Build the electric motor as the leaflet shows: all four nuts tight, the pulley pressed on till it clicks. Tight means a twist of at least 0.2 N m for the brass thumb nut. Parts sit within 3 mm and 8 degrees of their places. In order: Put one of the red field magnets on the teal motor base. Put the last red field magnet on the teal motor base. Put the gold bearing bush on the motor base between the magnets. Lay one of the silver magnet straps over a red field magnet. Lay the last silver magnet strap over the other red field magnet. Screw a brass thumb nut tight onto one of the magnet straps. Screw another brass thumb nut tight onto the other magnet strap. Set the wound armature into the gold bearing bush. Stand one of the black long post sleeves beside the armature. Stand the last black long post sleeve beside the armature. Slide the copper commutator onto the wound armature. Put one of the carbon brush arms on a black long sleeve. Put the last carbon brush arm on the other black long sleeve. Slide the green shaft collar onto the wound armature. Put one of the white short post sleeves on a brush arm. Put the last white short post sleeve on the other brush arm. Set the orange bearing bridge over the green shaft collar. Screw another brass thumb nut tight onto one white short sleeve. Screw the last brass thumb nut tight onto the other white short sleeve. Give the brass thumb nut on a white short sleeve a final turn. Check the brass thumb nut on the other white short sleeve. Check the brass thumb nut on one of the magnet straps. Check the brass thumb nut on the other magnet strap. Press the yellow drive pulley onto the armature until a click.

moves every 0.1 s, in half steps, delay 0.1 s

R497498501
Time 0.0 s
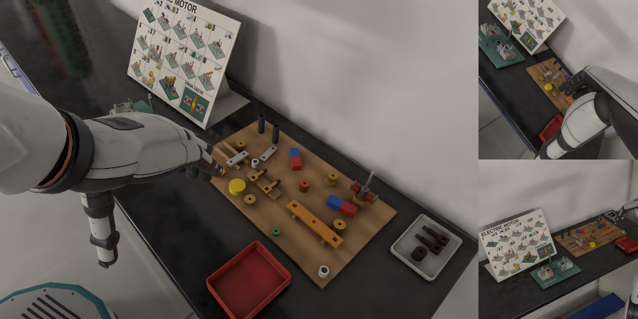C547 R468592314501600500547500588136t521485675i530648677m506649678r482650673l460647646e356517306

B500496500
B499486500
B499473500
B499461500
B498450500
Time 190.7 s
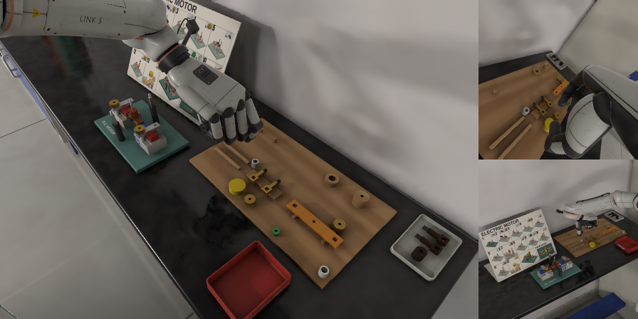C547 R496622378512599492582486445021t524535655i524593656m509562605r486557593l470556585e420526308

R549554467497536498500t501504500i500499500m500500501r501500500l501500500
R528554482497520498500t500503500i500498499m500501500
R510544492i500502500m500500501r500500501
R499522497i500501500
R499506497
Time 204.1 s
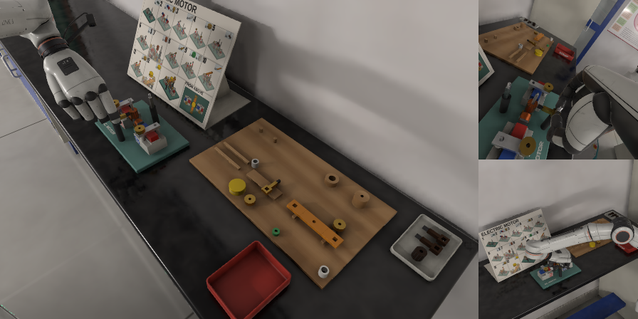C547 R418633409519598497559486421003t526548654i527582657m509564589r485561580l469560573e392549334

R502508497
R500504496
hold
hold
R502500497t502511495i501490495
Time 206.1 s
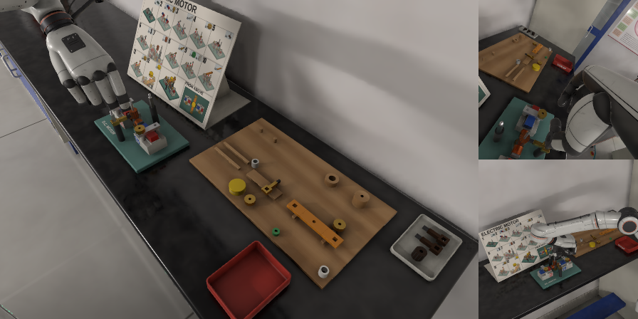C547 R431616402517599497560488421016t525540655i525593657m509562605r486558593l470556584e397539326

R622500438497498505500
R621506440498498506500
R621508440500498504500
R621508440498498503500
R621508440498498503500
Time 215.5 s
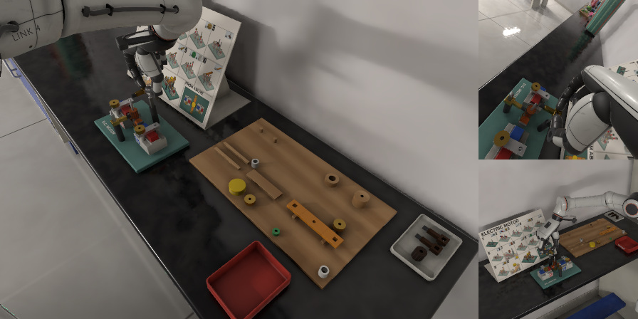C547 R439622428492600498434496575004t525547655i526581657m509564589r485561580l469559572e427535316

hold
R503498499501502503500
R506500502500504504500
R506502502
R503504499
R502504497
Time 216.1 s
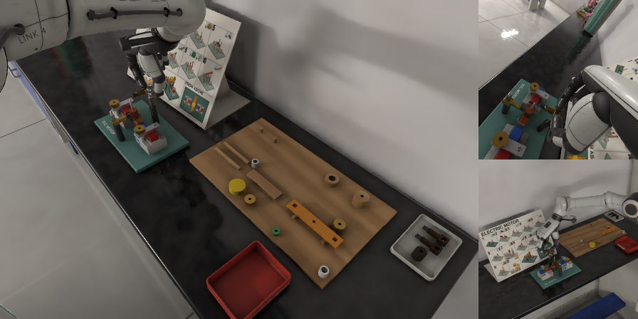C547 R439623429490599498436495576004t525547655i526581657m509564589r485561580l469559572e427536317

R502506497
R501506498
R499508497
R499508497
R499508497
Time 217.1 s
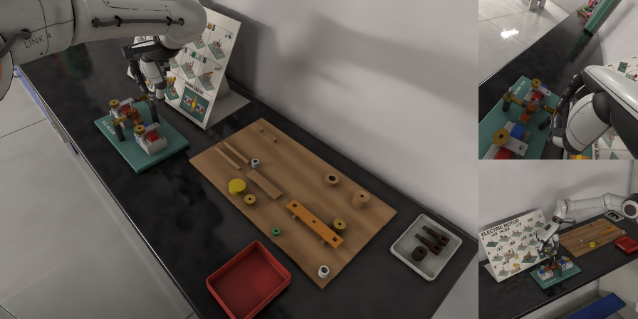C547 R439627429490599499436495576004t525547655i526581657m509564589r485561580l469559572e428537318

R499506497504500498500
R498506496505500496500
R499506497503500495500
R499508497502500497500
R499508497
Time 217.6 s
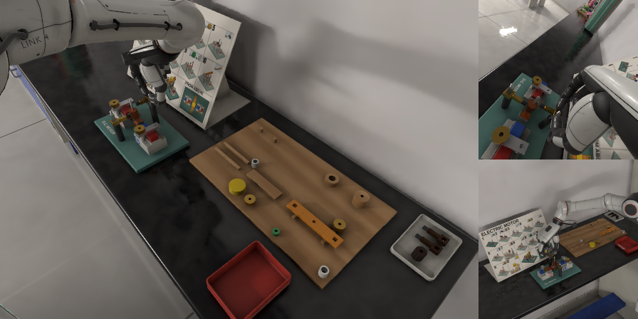C547 R440629429492600501435495576004t525547655i526581657m509564589r485561580l469559572e427536317

R499506497
R499506497
R499508497
R499508497
R499508497
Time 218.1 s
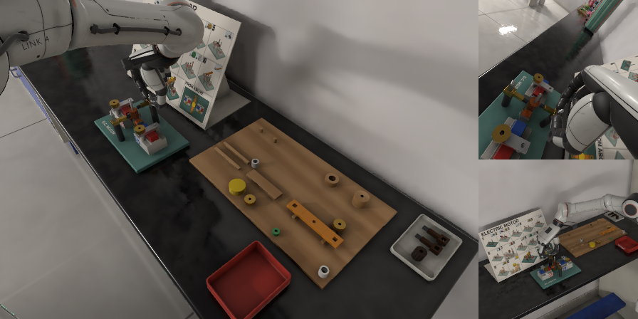C547 R440632429493600501435495576004t525547655i526581657m509564589r485561580l469559572e427536317

R499508497t503515492i503487493r500501499
R499508497
R499508497
R499506497
hold
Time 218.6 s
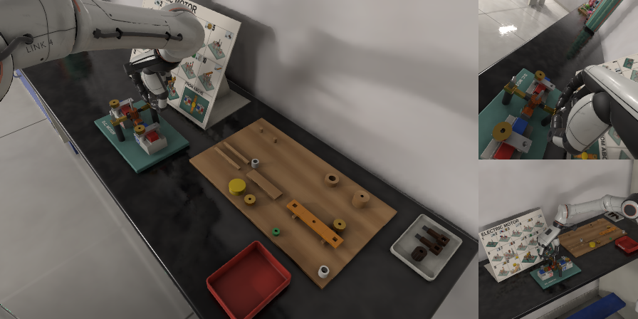C547 R440635429493600501435495576004t525548654i527581657m509564589r486561579l469559572e428537318

hold
hold
Rt501508497i500493497
Rt499500500i500499500
Rt500499500i500501500
Rt500498500i500502500
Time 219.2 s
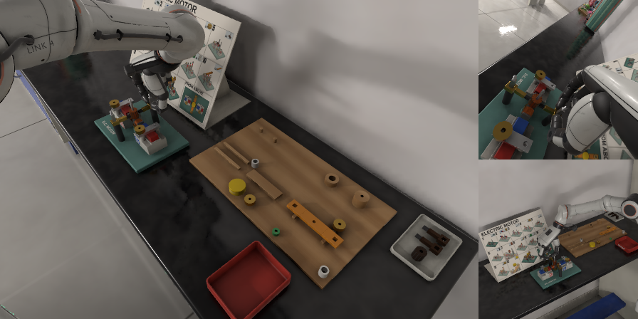C547 R440635429493600501435495576004t525547654i526581657m509564589r486561579l469559572e428537318

Rt500498500i500502500
Rt500497500i500503500
Rt500492500i499509500m500498506r500498505l501498505
R499494497t500494500i498508499m500497510l500498504
R500476496t500498500m499498512r500497510l501497508
R503454495t500502500m499500509r500499506l501499505
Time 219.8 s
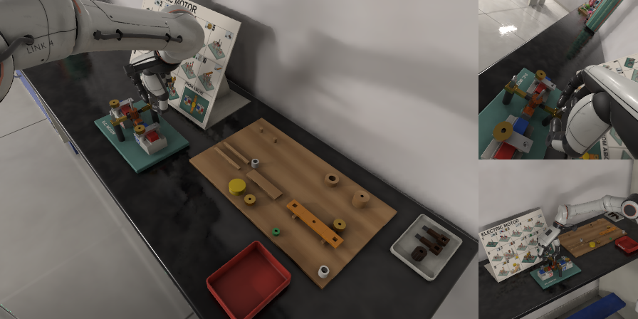C547 R440635429493600501435495576015t524540654i526590657m509562594r486559583l469557575e428537318

R510434488m500501506r500500505
R522430473500502500500r500500503l501500502
R546440446500506500500m500500503r500500503l501499503
R567458421500506500500l500500502
R578480407500506500500r500499502l500500503
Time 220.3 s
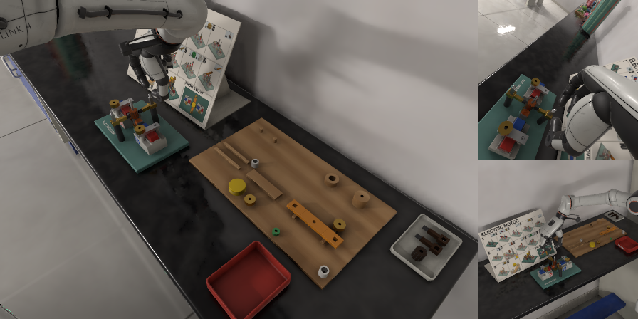C547 R445620423494600502437494577014t524541654i525592656m509562604r486558591l470556582e427530311

R581494402500506500500
R584504402500508500500r500499501
R585508400498508499500
R586510398498508499500
R581510402498508499500
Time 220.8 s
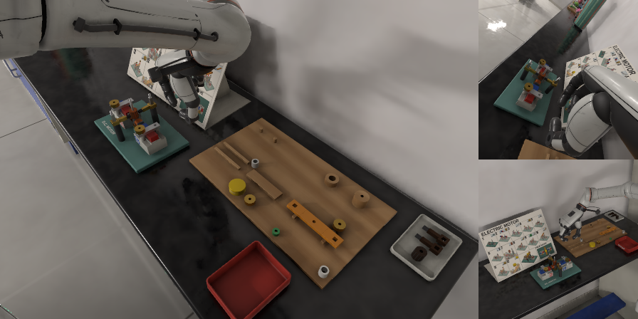C547 R467618397494600505443493582014t524542654i525592656m509562605r486557593l470556585e431523296

R584510402498508499500
R585510400497508498500
R583510399497508498500
R582510401498508499500
R582512401498508499500
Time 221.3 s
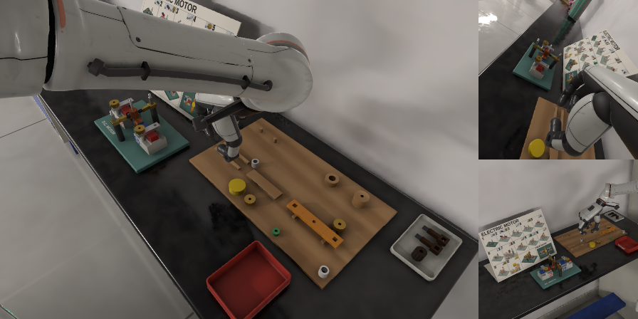C547 R490621371496600506449492586014t524542654i525592656m509562605r486557593l470556585e436521285

R582514401498508499500
R580522404498508499500
R578534407497506498500
R564552425497504498500
R546562446498504499500
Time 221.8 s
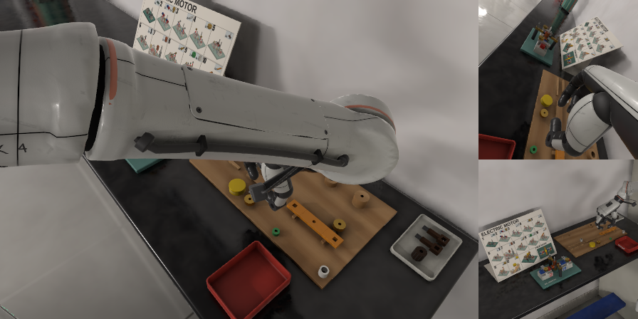C547 R512626345497600507456492589014t524542654i525592656m509562605r486557593l470556585e445524278

R524560470
R508546488
R499524497
hold
hold
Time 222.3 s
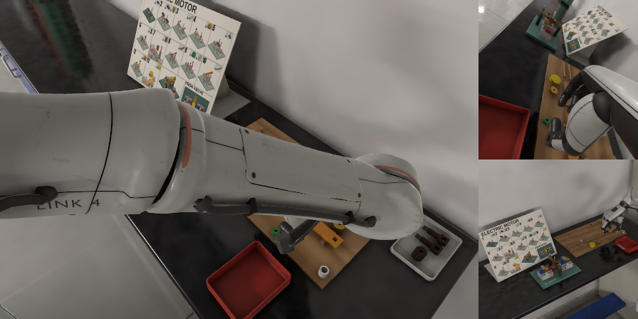C547 R519639338496600507457492590014t524542654i525592656m509562605r486557593l470556585e453529277

hold
hold
hold
R497498501
hold
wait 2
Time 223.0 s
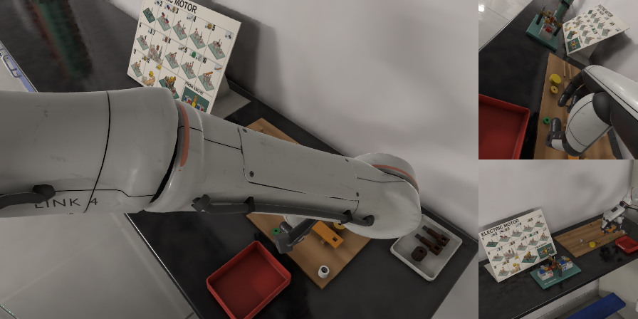C547 R519639338497600506457493590014t524542654i525592656m509562605r486557593l470556585e453529277

R496512500t500501500i500499500
R496528500t500504499i500496499m500500498r500500498l501500498
R498542499t500501500i500499500m500501500r500500501l501500500
R498546499t500504499i500495499m500500497r500500498l500500498
R498540499501500498500t500499501i500500501m500500501r500500501l500500501
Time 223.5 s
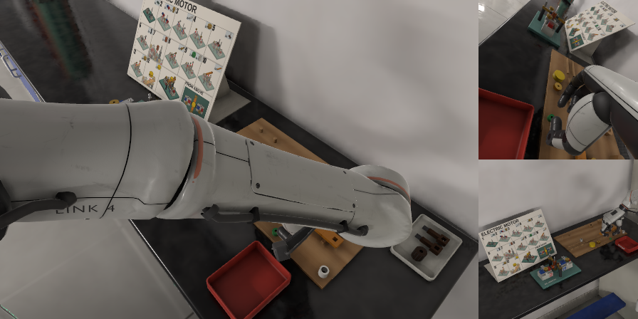C547 R518646338497600506457493590011t524544654i525590656m509562604r486557593l470556584e455531278

R498526499
R497512498
hold
hold
Rt500504500i500494499
hold
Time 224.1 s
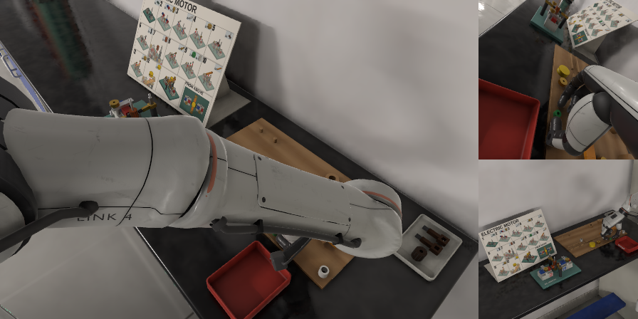C547 R518651338498600506457493590011t524544654i525590657m509561605r486557593l470556584e457533279

Rt500504500
Rt500503500i500495500
Ri500496500
Rt500502500i500495500
Rt500498500i500499500
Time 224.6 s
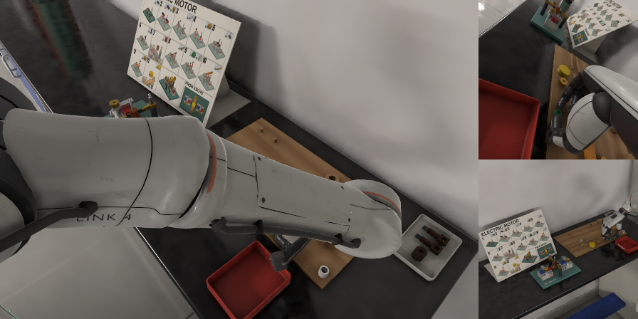C547 R518651338498600507457493590003t524548654i525583657m509561605r486557593l470556584e457533279

Rt500501499i500498498m500500499r500500499l500500499
Rt501503498i501496497m500500496r500500496l501500496
Rt501506498i501495497m500500495l501501496
Rm500500495r500500496l501501496
R497494501i501495499m500500495r500500496l501501496
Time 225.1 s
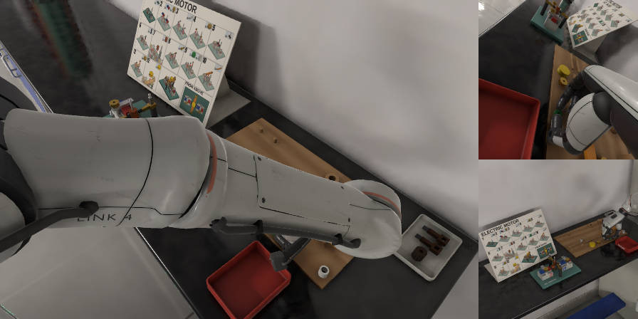C547 R518651338498600507457493590001t525549653i526581655m509562601r486557590l470556581e457533279

R497478501t500505499m500500496r500501496
R492456505m500500496r500501496l500501497
R475436520t500506498i500494498m500500496r500501496l500501497
R454428539m500500496r500501496l500501497
R433434557t501506498i501494497m500500496r499501496l500501497
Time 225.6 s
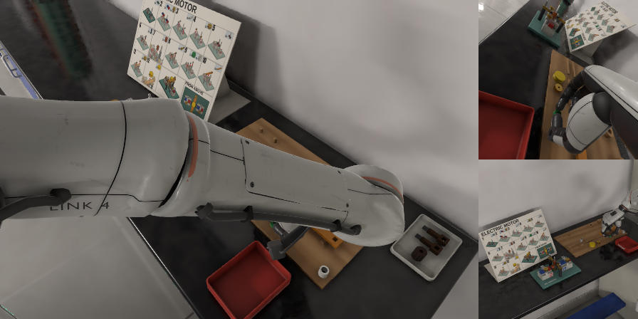C547 R516643340498600507457493590000t525550654i526581657m509562594r486558584l470558576e452529278

R419442572
R412452579i501494497m500502498r499502498l500501498
R412460579
R411464581
R408466581t500506497m500501499r500502499
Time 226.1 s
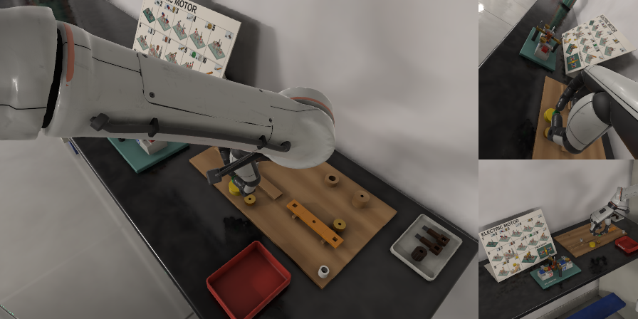C547 R495629359498600506457494590000t525550654i526580657m509563590r485560580l469559573e436520281

R409468580
R408466581
R409466580
R408466581
R411466581
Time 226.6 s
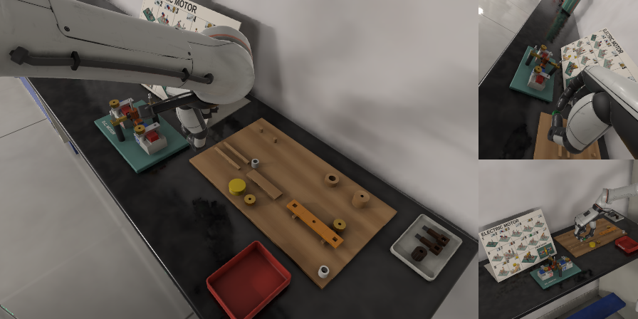C547 R470620382498600505457494590000t524550654i526580657m509564589r486561579l469559572e424516284

R411466581
R409466584
R410470582
R410480582
R416494577
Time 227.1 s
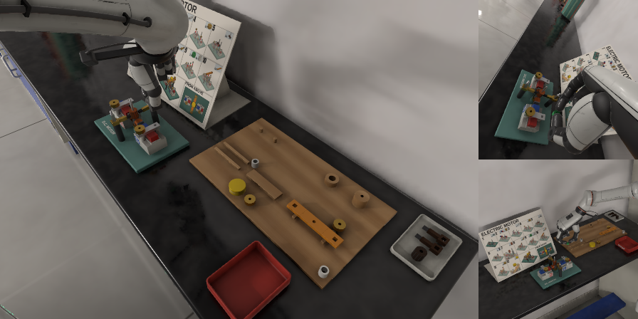C547 R446611405498600505457494590000t524550654i526580657m509564589r486561579l469559572e417516289

R429518564
R450540544
R476546523
R494540506
R502524497
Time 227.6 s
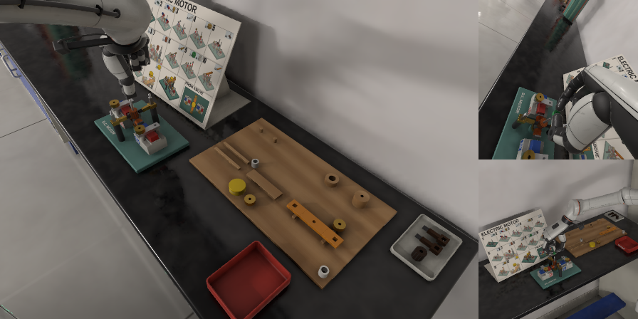C547 R429617420498600505457494590000t524550654i526580657m509564589r486561579l469559572e414519298

R504508498
R502498497502500501500
hold
R502498497501500503500
R506500499500500512500
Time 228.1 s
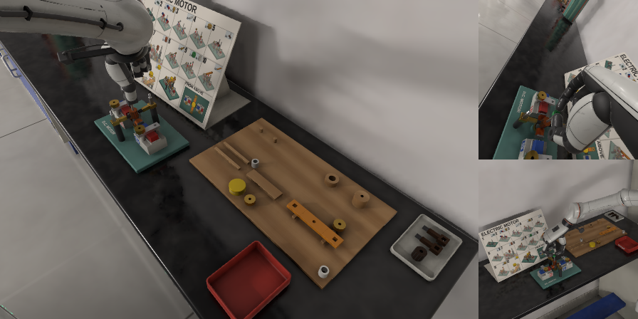C547 R429620420497600507457493590000t524550654i526580657m509564589r486561579l469559572e415520299

R508500498497500519500
R508502498498500515500
R504504498
R498506496
R499508497
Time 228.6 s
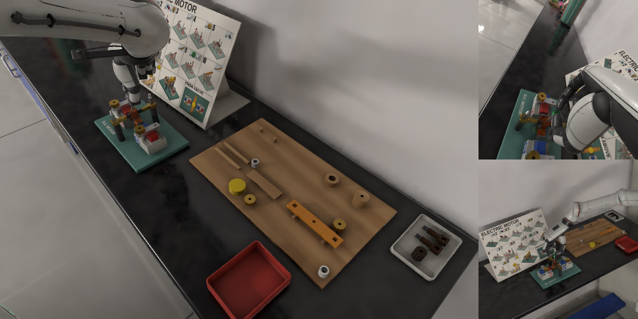C547 R430621420487599505458490590000t524550654i526580657m509564589r486561579l469559572e418522301

R501510498
R501510498
R499508497
R499506497
R499508497
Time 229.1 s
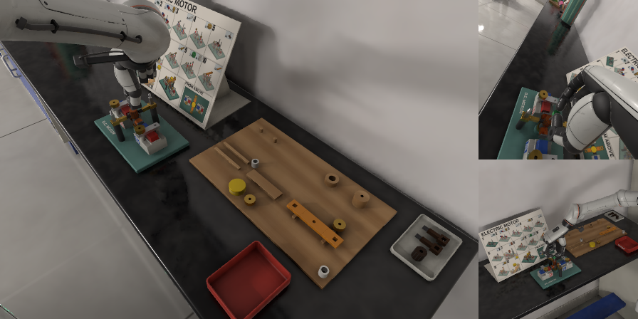C547 R430624420487599505458490590000t524550654i526580657m509564589r486561579l469559572e418522302

R499508497
R501508498
R501506498
R501508498
R499508497
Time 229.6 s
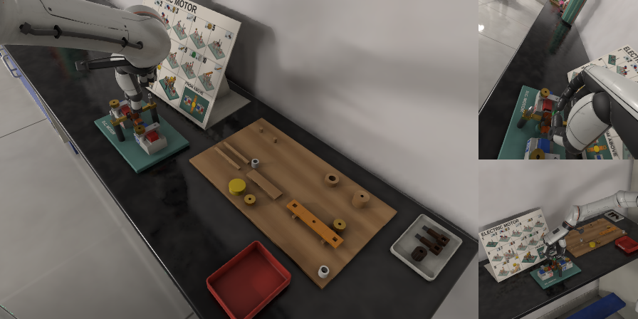C547 R430627420487599505458490590000t524550654i526580657m509564589r486561579l469559572e419523303

R499508497
R499508497
R499510497
R501508498
R501508498
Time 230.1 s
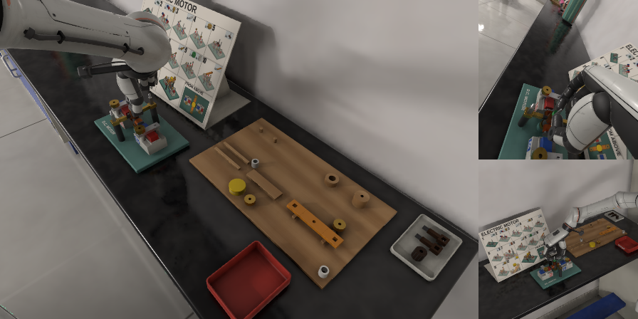C547 R430630420488599505458490590000t524550654i526580657m509564589r486561579l469559572e419523304

R500506496
R500506496
R501498498
hold
hold
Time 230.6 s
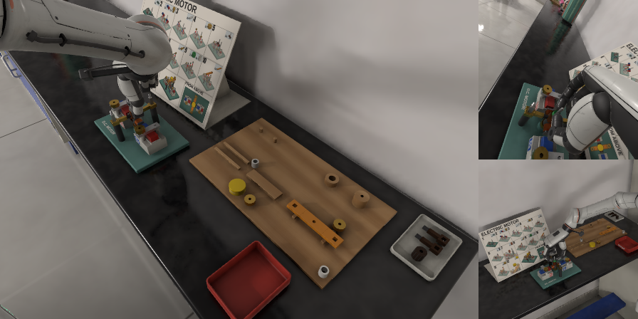C547 R430630420487599505458490590001t524550654i526580657m509564589r486561579l469559572e419524304

R499498497
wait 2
Rt501504499i501496498
Rt500501500i500499500
Rt500499500i500501500
Rt500498500i500502500
Rt500497500i500503500
Rt500497500i499503500
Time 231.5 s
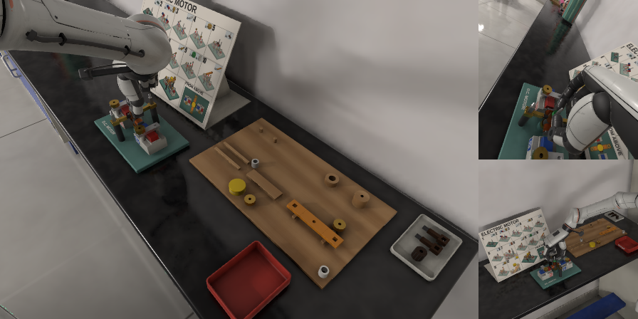C547 R430630420488599505458490590002t524549654i526581657m509564589r486561579l469559572e419524304

Rt500493500i499509500m500499505r500499502l500499502
R500494496t500492501i499510500m500498510r500499505l501497508
R500476496t500494501i499508500m500497511r500498505l500499506
R505458492500502500500m500499510r500497509l501499503
R523444475500506500500m500500506r500499505l501498504
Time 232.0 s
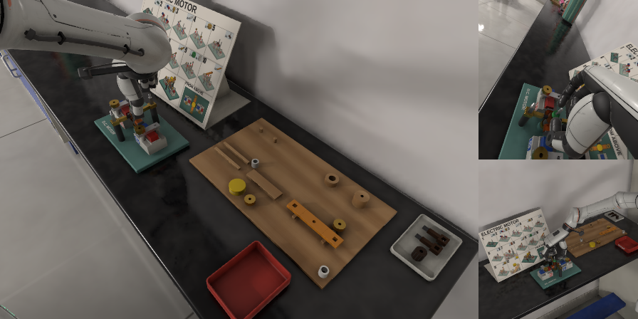C547 R430629420488599505458490590015t524541655i525592657m509562598r486560584l469557578e419523303

R546442453500508500500m500501504r500501505l502498505
R569454432500510500500r500500503l501498504
R586474417498514499500r500500503l501500503
R593492410498516499500r500499502
R590500410498516496500m500500501r500499502l500501501
